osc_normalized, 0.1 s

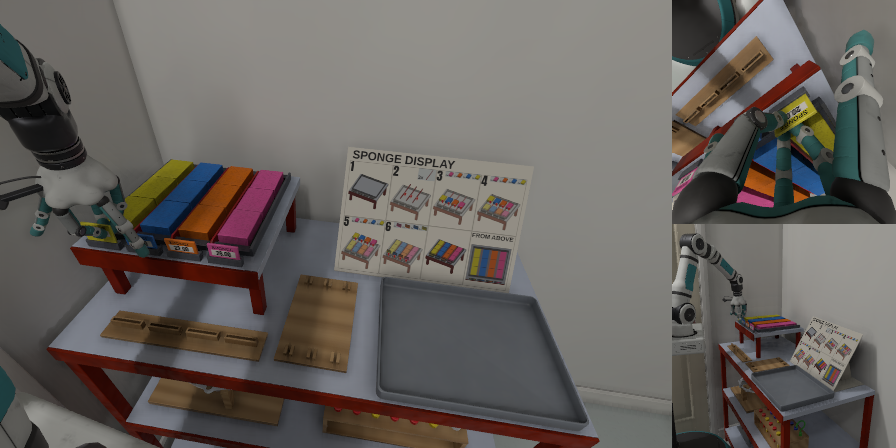R 416 357 205, 8 9 -99, 98 15 10, 1, tips 0 -7 145, 97 -31 142, 5 8 147, -6 8 148, -89 -29 145. Base. Camera 99 -156 596, 76 20 -62, 29 -96 5

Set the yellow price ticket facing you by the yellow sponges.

[-0.002, 0.000, -0.013, 0.000, 0.000, 0.000, 1.00, 0.000, 0.000, 0.000, 0.000, 0.000, 0.000, 0.000, 0.000, 0.000, 0.000, 0.000, 0.000, 0.000, 0.000, 0.000, 0.000, 0.000, 0.000]
